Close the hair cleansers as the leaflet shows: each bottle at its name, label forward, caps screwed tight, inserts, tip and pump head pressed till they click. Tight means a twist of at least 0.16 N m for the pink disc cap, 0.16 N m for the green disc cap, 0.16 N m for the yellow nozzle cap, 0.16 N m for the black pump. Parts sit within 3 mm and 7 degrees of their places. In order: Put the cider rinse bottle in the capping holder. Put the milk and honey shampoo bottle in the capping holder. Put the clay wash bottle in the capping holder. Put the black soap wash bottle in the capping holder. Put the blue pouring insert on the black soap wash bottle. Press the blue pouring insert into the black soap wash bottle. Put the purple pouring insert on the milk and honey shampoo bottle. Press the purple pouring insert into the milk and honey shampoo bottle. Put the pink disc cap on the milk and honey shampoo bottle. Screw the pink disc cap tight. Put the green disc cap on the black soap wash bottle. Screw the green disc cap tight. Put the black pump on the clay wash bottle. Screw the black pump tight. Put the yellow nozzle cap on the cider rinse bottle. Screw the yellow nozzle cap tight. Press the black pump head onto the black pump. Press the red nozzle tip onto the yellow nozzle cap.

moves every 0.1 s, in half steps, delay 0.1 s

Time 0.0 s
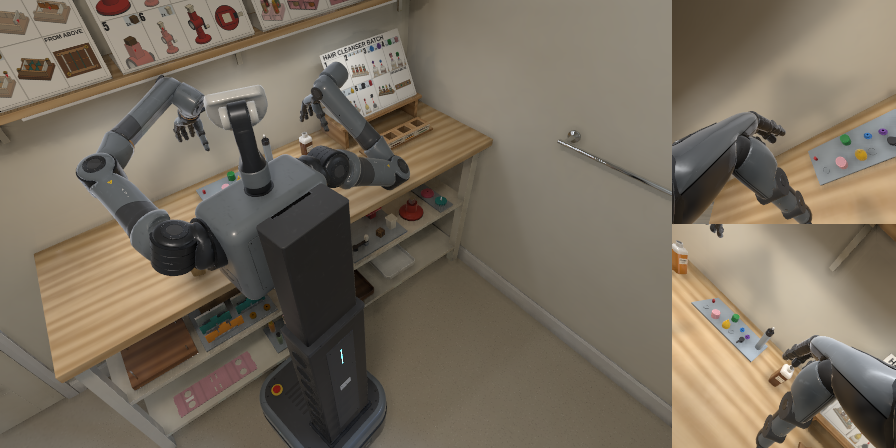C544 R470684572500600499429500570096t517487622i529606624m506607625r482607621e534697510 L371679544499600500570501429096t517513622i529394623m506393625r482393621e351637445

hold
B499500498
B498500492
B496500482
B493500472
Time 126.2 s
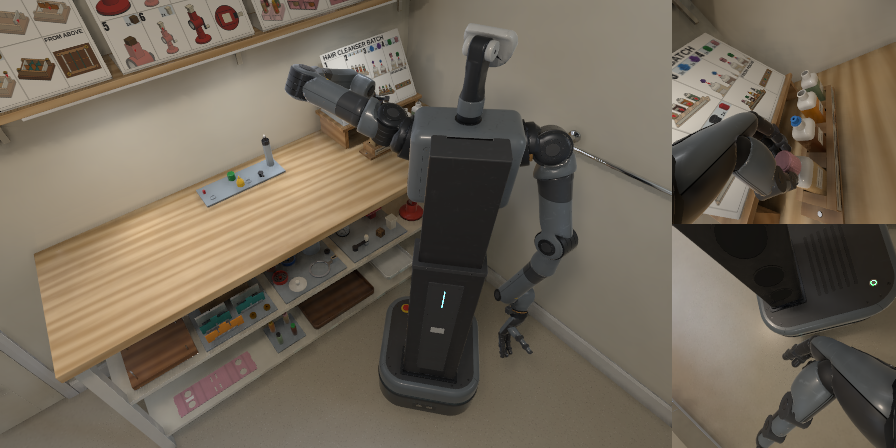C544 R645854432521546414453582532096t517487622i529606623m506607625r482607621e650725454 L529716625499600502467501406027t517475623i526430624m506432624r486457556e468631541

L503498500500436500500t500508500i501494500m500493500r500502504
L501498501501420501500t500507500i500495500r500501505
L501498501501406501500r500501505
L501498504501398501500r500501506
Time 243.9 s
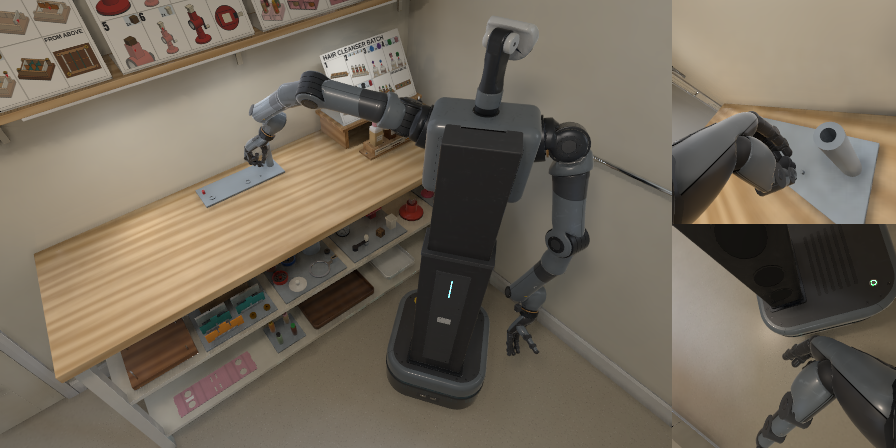C544 R652854433512546412457582537096t517487622i529606623m506607625r482607621e658724455 L406733590498600499600502500016t517469623i525437624m506435625r487460564e477634534

L499502501i500506498m500508497r500500497
Lr500500497
L510478501r500500497
L525436509
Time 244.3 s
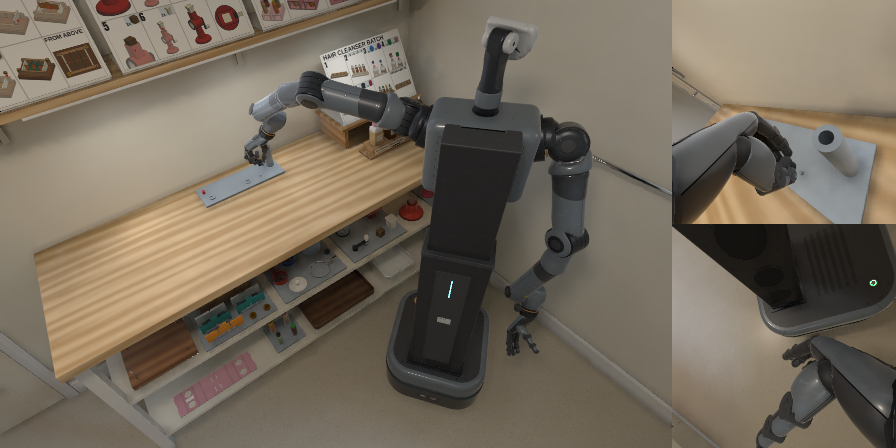C544 R652854433512546412457582537096t517487622i529606623m506607625r482607621e658724455 L406733590499600499600501500015t517469623i525438624m506435625r487460561e476634533

L535406513r500499497
L538400513
L541402516
L545408520r500499499
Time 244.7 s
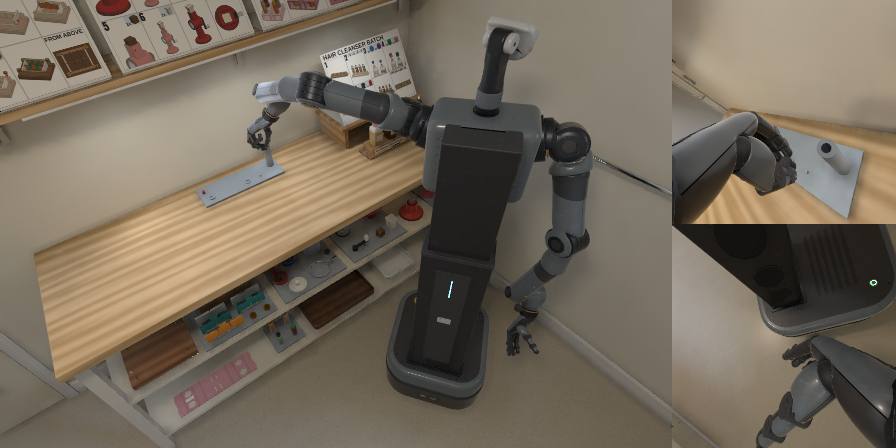C544 R652854433512546412457582537096t517487622i529606623m506607625r482607621e658724455 L414714593498600500600502500015t517469623i525438624m506436625r487459557e478628523

L556418526
L573432532
L586452536
L596472540e500498506
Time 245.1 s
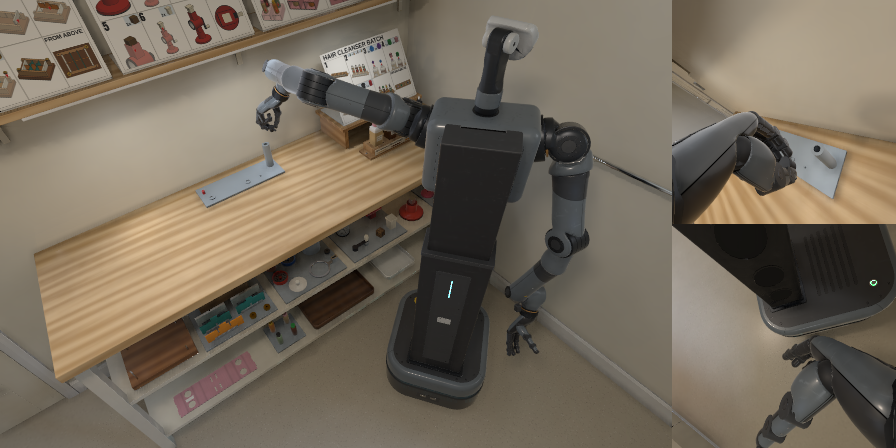C544 R652854433512546412457582537096t517487622i529606623m506607625r482607621e658724455 L427697599498600500600502500015t517469623i525438624m506436625r487458557e480624517

L597490542
L599498543
L600502542
L599502540
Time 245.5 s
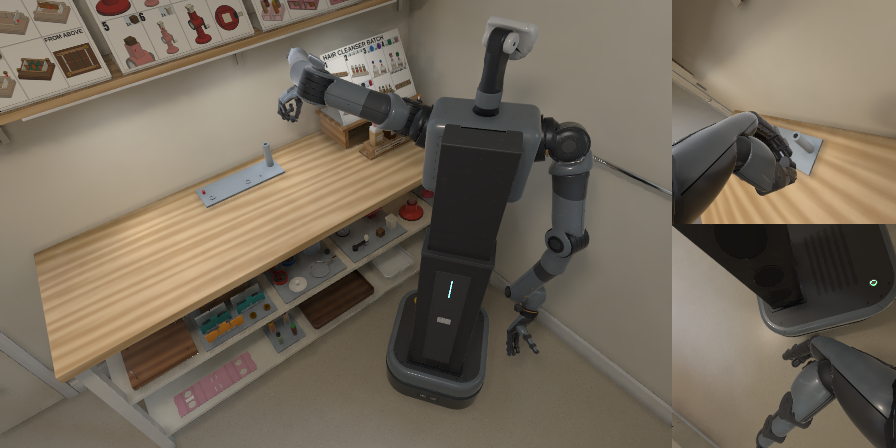C544 R652854433512546412457582537096t517487622i529606623m506607625r482607621e658724455 L448695608498600499600502500015t517469623i525438624m506436625r487458557e480624520

L597502542
L599500543
L597500542
L599500540
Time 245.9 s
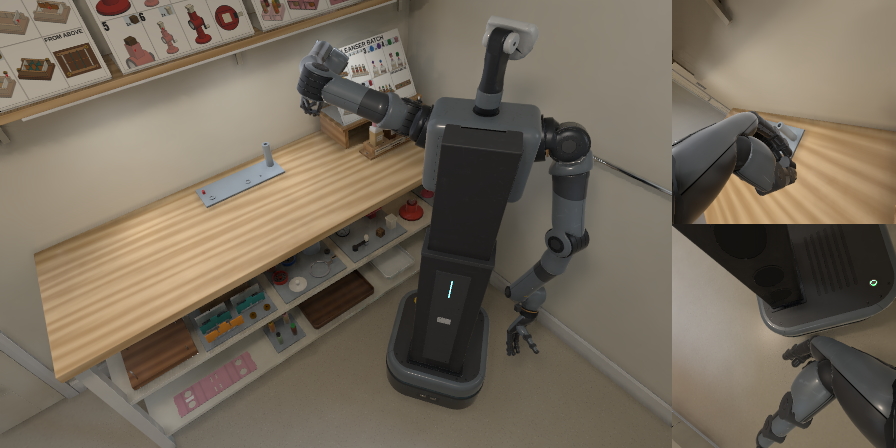C544 R652854433512546412457582537096t517487622i529606623m506607625r482607621e658724455 L469695617499600499600501500015t517469623i525438624m506436625r487458557e479625529

L601500540
L601502540
L599502540
L597502542
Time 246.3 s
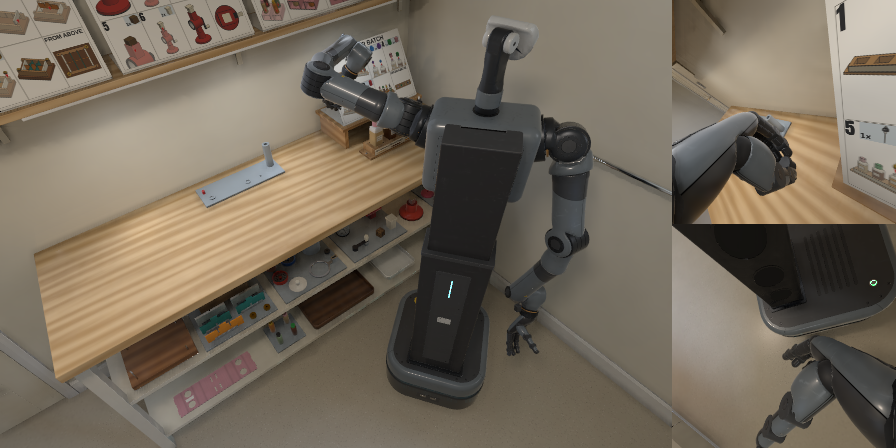C544 R652854433512546412457582537096t517487622i529606623m506607625r482607621e658724455 L488695624499600499600501500015t517469623i525438624m506436625r487458557e480630543

L599500543
L600500542e535526581
L600500539
L599500540
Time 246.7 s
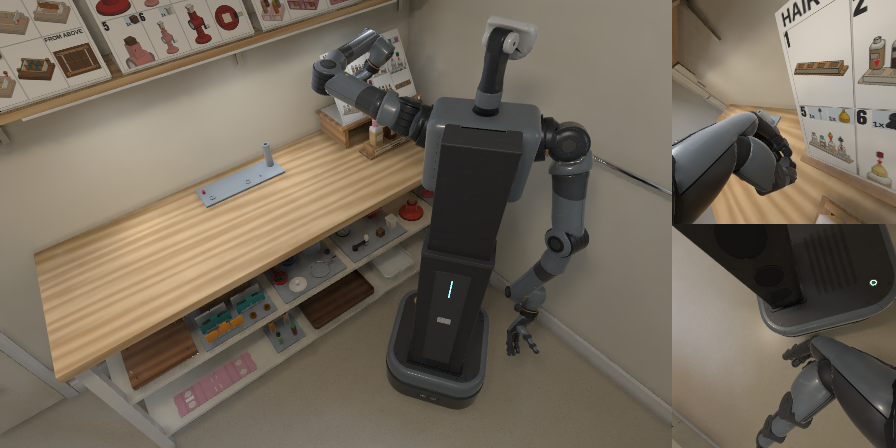C544 R652854433512546412457582537096t517487622i529606623m506607625r482607621e658724455 L512695634499600499600501500015t517469623i525438624m506436625r487458557e485637560

L597500542
L599500540e566512570
L600500542499502499500e574494564
L600500542t500489497m500508497e583484559
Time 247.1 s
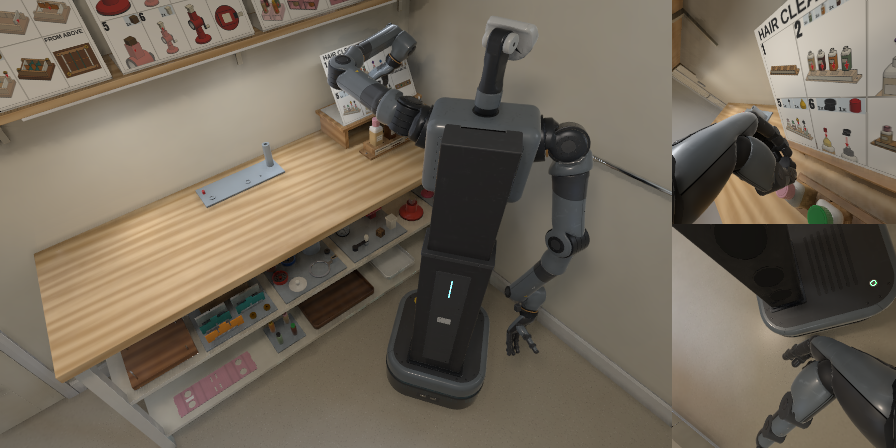C544 R651854433512546412457582537096t517487622i529606623m506607625r482607621e658725455 L533695643499600498600501500015t517469623i525438624m506436625r487458557e497641576

L599500540e587478552
L597502539e594476545
L599504540e602476538
L599510540
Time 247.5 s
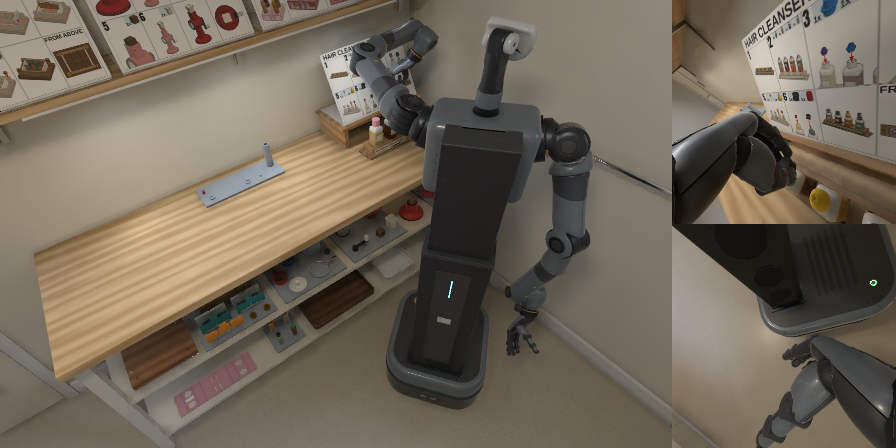C544 R652854433511546412457582537096t517487622i529606623m506607625r482607621e658724454 L555696652499600498600501499015t517469623i525438624m506436625r487458557e517637588

L596516540e604510529
L590528538
L570536529
L537544514
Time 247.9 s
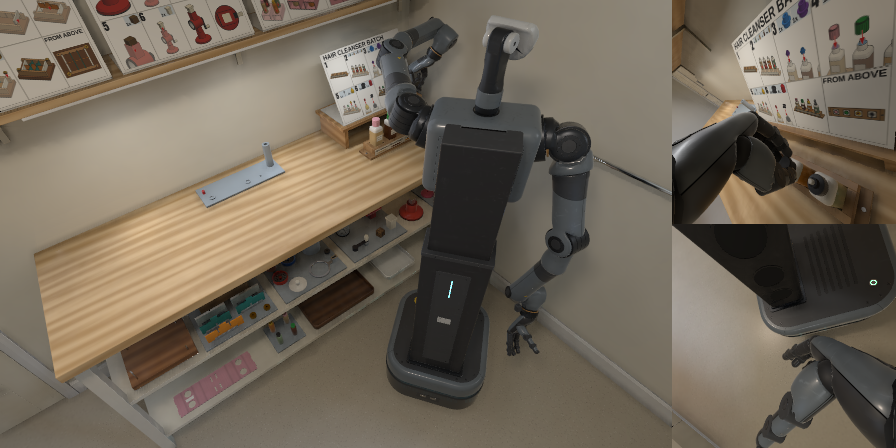C544 R652854433512546412457582537096t517487622i529606623m506607625r482607621e658724455 L575700660499600498600501499015t517469623i525438624m506436625r487458557e540638595

L511534506
L499518501
L497504500
hold
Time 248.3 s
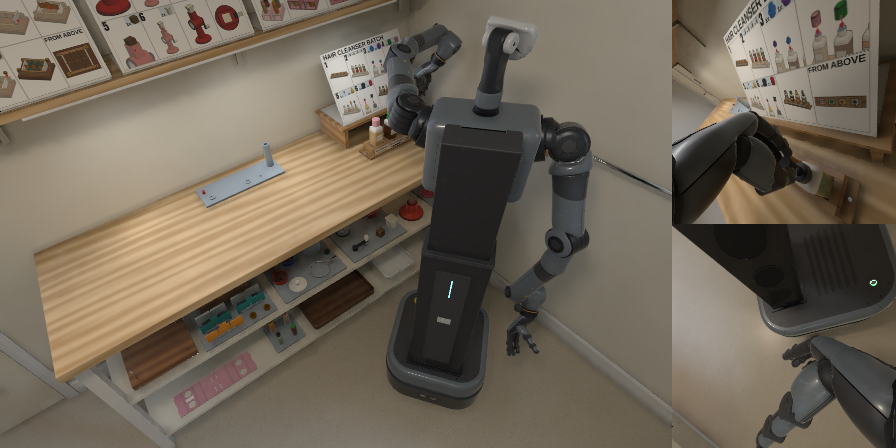C544 R652854433512546412457582537096t517487622i529606623m506607625r482607621e658724455 L578706662499600498600501499015t517469623i525438624m506436625r487458557e547643596

hold
L500500503493510504500
L501500504486518508500
L503500503489514506500
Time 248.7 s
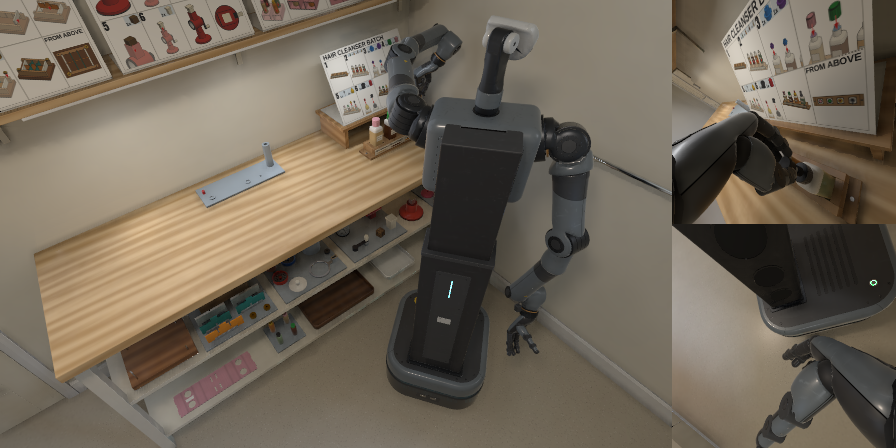C544 R652854433512546412457582537096t517487622i529606623m506607625r482607621e658724455 L578706662497600495600503494015t517469623i525438624m506436625r487458557e547643596

hold
Li500504499m500509496
hold
hold
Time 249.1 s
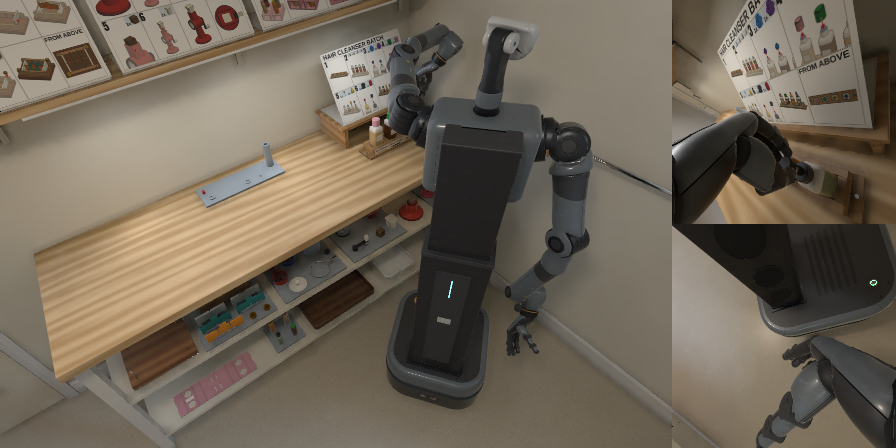C544 R652854433512546412457582537096t517487622i529606623m506607625r482607621e658724455 L578706662495600491599504490015t517469623i525438624m506436625r487458557e550643596

hold
L500500500501500499500
L499502499504502499500
L499506499
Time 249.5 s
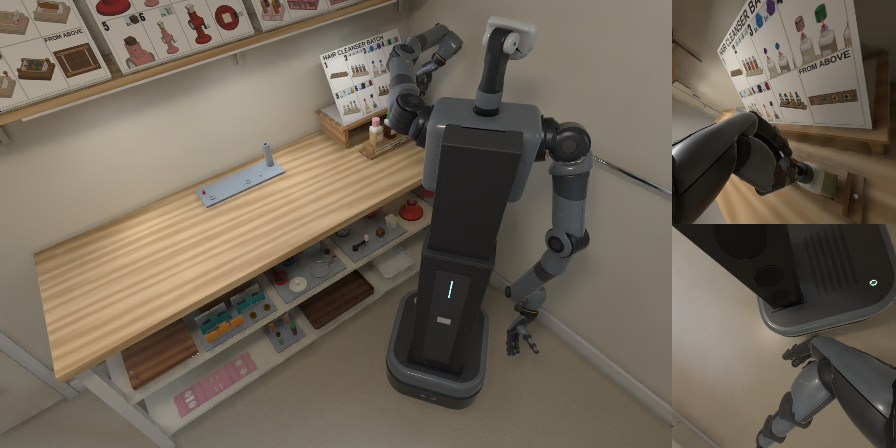C544 R652854433512546412457582537096t517487622i529606623m506607625r482607621e658724455 L578706662496600492599504490015t517469624i525438624m506436624r487458557e549643596

L500506500501500499500
L501508501
L501508501
hold
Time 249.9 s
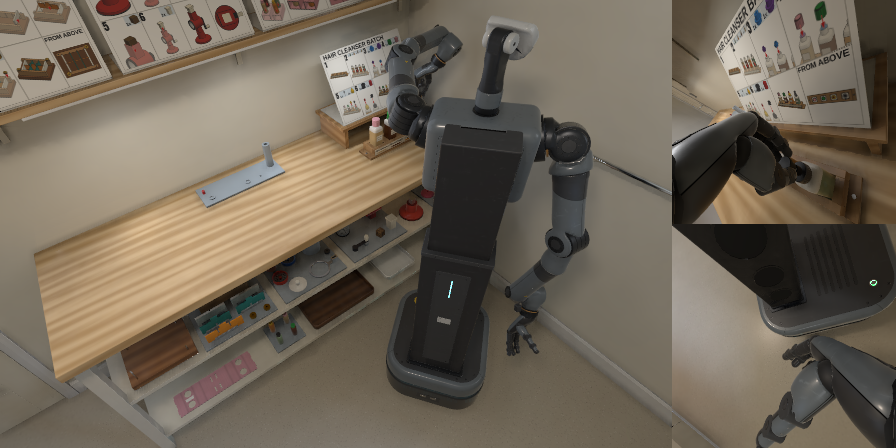C544 R652854433512546412457582537096t517487622i529606623m506607625r482607621e658724455 L578707662496600493599503489015t517469624i525438624m506436624r487458557e548643596

hold
hold
L500508500500496500500t502481494i500507498m500511495
L500512500500494500500t503474490i499511496m500515493
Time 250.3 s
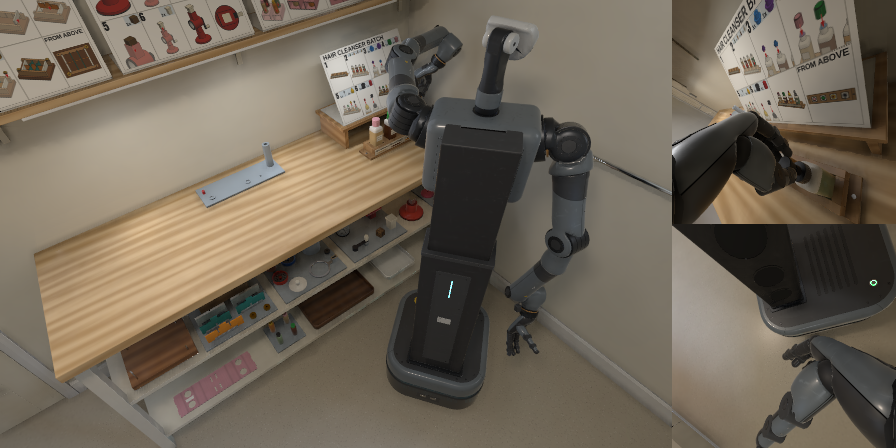C544 R652854433512546412457582537096t517487622i529606623m506607625r482607621e658724455 L578708662496600494599503490015t517469624i525438624m506436624r487458557e548644596

L500516500t503473489
L500518500i499511496
L500520500r500499500
L500522500
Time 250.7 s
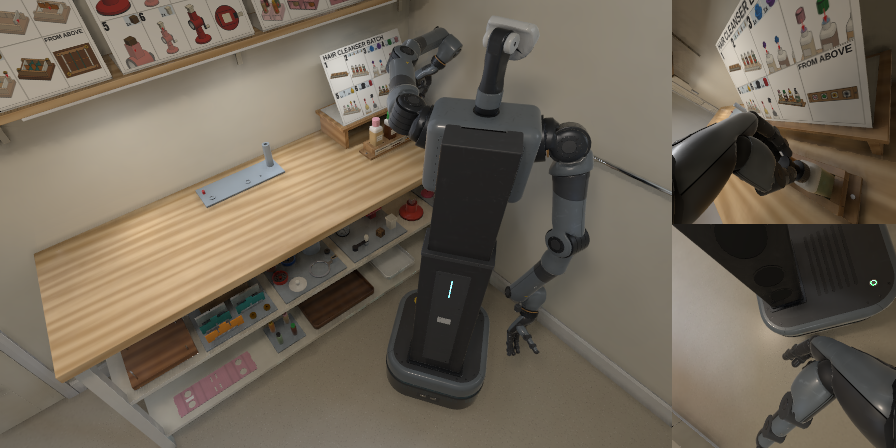C544 R652854433512546412457582537096t517487622i529606623m506607625r482607621e658724455 L578709662496600494600503492014t517468623i525439624m506437624r486458557e549645596

L501520501
hold
hold
L499508501
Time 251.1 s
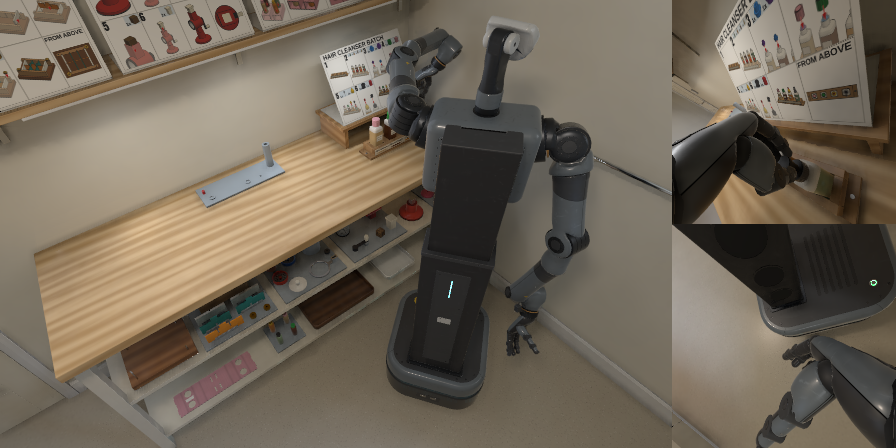C544 R652854433512546412457582538096t517487622i529606623m506607625r482607621e658724455 L578710662496600494600503492014t517468623i525438624m506436624r486457557e549645596

L499500501
L499496501
L500494500
hold
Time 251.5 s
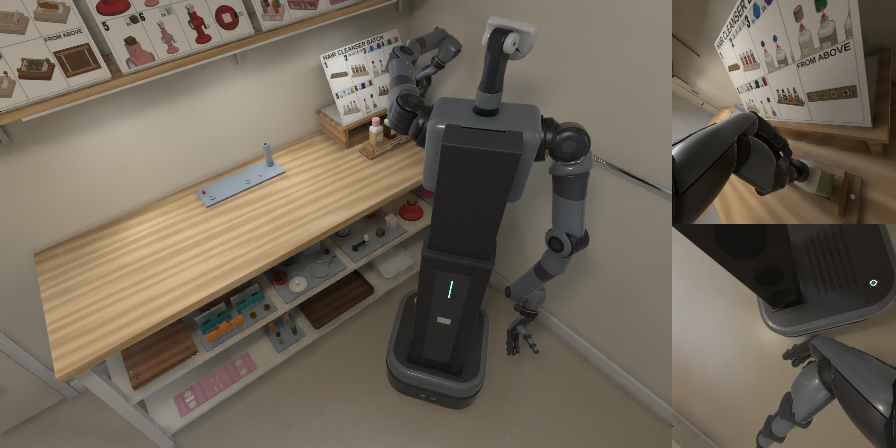C544 R652854433512546412457582537096t517487622i529606623m506607625r482607621e658724455 L578709662496600493600503492014t517468623i525438624m506436624r486457557e549645596

hold
hold
hold
L500500500500510500500
L500502500500518500500
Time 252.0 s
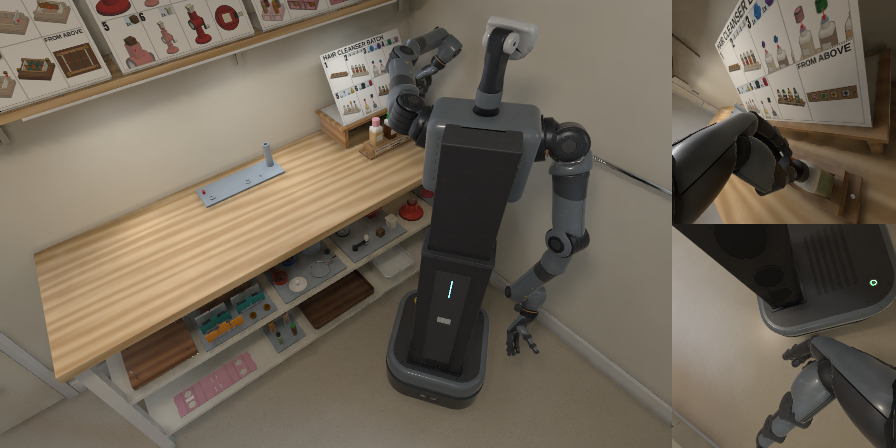C544 R652854433512546412457582537096t517487622i529606623m506607625r482607621e658724455 L578709662496600493600503492014t517468623i525438624m506436624r486457557e549645596

L499500499500514500500
hold
hold
hold
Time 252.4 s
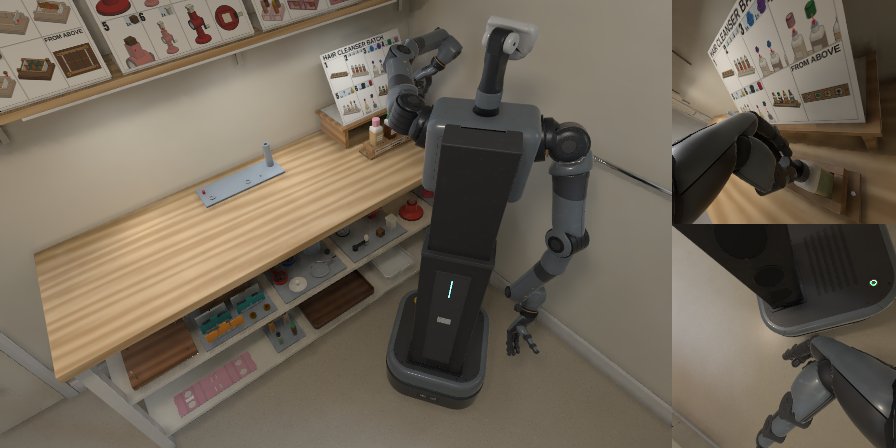C544 R652854433512546412457582537096t517487622i529606623m506607625r482607621e658724455 L578709662496600494599503483014t517468623i525438624m506436624r486457557e546644596

hold
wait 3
L499498499t501487496i500506498m500508497
L499496499t500501500i500501500m500501500
Li500499500m500499500
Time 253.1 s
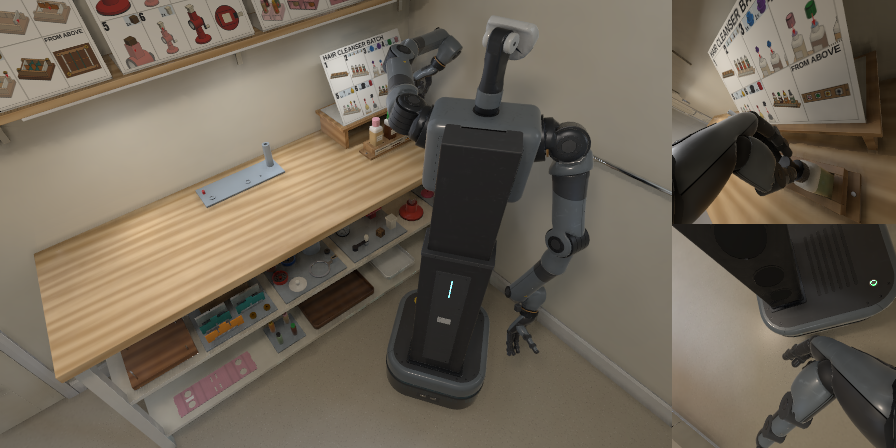C544 R652854433512546412457582537096t517487622i529606623m506607625r482607621e658724455 L578709662496600494599503483015t517469623i525438624m506436624r486457557e546643596

Lt500501500i500498500m500498500
L500498500t500501500i500498500m500498500
L500496500t500502500i500497500m500498500
L500490500500510500500t500510500i501491501m500491500r500502504
L500480500500520500500t500511500i501489501m500489500r500502506
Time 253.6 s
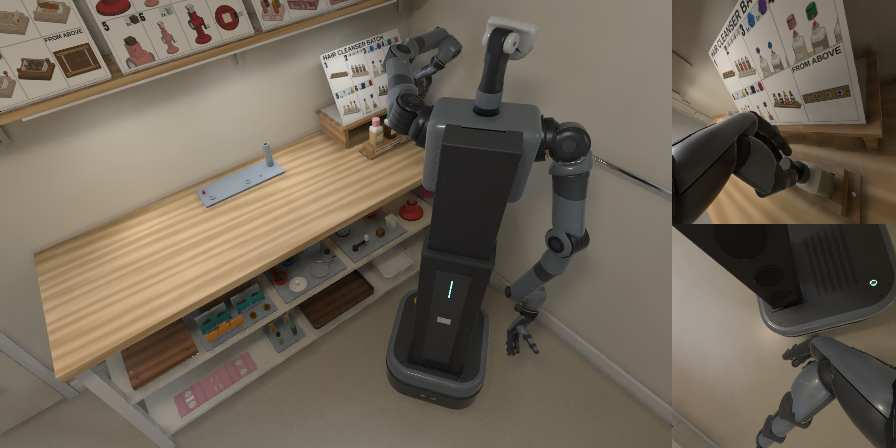C544 R652854433512546412457582537096t517487622i529606623m506607625r482607621e658724455 L578708662496600494598503482022t517472624i525435624m506433624r486457557e546643596

L499468499500530500500m500493500r500502507
L499458496499534499500r500501505
L500450492499536499500r500501504
L501446490500538497500
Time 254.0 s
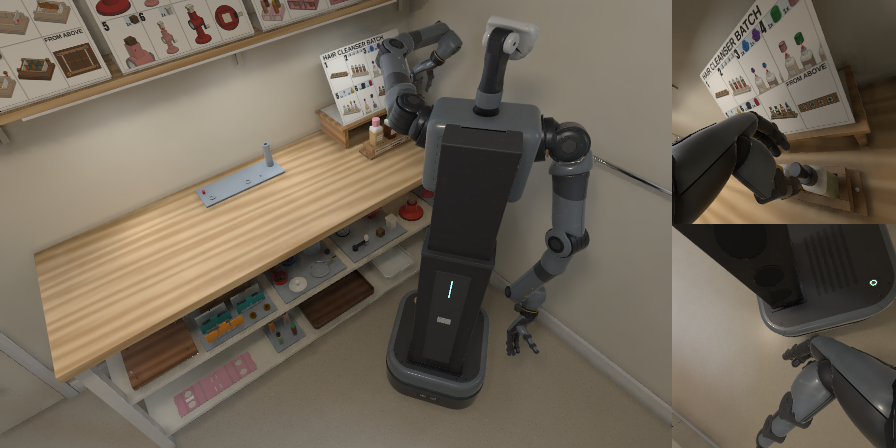C544 R652854433512546412457582537096t517487622i529606623m506607625r482607621e658724455 L578701661495600494592502461041t517482624i526425625m506424624r487460565e540638594

L502440484500538497500
L502438479499536499500
L502438476499536499500
L503438475499538499500
